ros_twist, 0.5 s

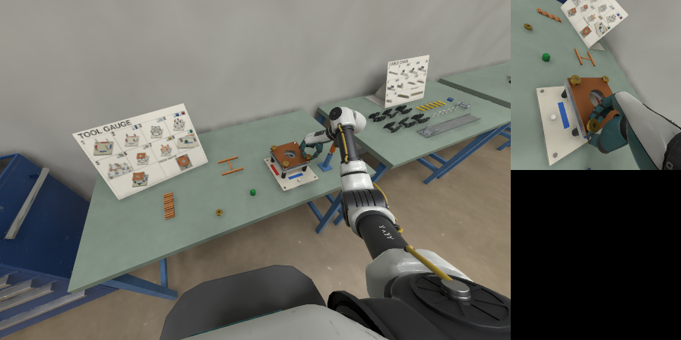R 570 -374 964, 0 0 -100, 63 78 0, 20, tips 14 29 124, 23 64 125, 6 64 125, -10 40 64, -21 39 57. Base. Head -12 48. Camera 75 -22 1502, 64 -14 -75, -21 -98 0

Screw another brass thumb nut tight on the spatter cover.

twist: {linear: {x: 0.001, y: 0.001, z: 0.000}, angular: {x: 0.00, y: 0.00, z: -1.93}}
gripper: {position: 0.005}
thumb: {thumb_x: 0.001, thumb_y: 0.013, thumb_z: -0.005}
index: {index_x: 0.000, index_y: -0.006, index_z: -0.002}
middle: {middle_x: 0.001, middle_y: -0.006, middle_z: -0.002}
ring: {ring_x: 0.000, ring_y: 0.000, ring_z: -0.010}
little: {little_x: -0.001, little_y: 0.001, little_z: -0.005}
cmd_vel: {linear: {x: 0.000, y: 0.000}, angular: {z: 0.000}}
head: {pan: 0.00, tilt: 0.00}
